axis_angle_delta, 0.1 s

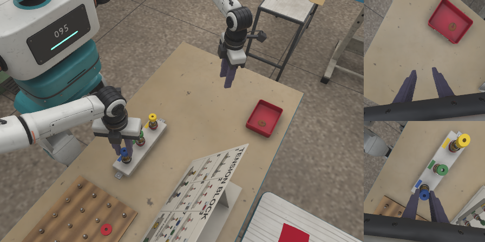R 417 -90 87, 0 0 -100, 87 50 0, 26. L 534 338 129, 0 0 -100, 73 -68 0, 44. Base. Camera 801 -361 915, -30 48 -83, 82 58 3

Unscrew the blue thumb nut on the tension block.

right position: 0.0 0.0 0.0; rotation: -0.01 0.01 1.00 25.5; gripper: 1.5
left position: 0.0 0.0 0.0
base: 0.0 0.0 0.0
